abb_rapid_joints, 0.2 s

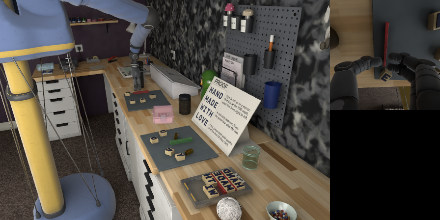R joints 71 -5 -115 75 -63 -13 -84, 625 228 785, 0 -1 -100, -25 -97 1, 13, tips 0 -18 158, 15 17 160, -15 17 160. Torso joints 933. Base. Camera -36 -1573 1460, 41 82 -41, 89 -46 -4
MoveAbsJ [70.8,-5.4,-114.9,74.6,-63.3,-12.8,-84.1], vmax, fine, tool0;
g_MoveTo 12.8;
Set_thumb [0.0,-18.4,158.5];
Set_index [15.2,17.0,160.3];
Set_middle [-15.2,16.7,160.2];
Set_torso [933.4];
Set_base [0.0,0.0,0.0];

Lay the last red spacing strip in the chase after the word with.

MoveAbsJ [70.2,-5.5,-115.3,73.6,-62.6,-12.8,-84.9], vmax, fine, tool0;
g_MoveTo 12.4;
Set_thumb [0.0,-18.4,157.6];
Set_index [15.2,17.4,159.6];
Set_middle [-15.2,16.6,159.6];
Set_base [0.1,0.0,0.0];
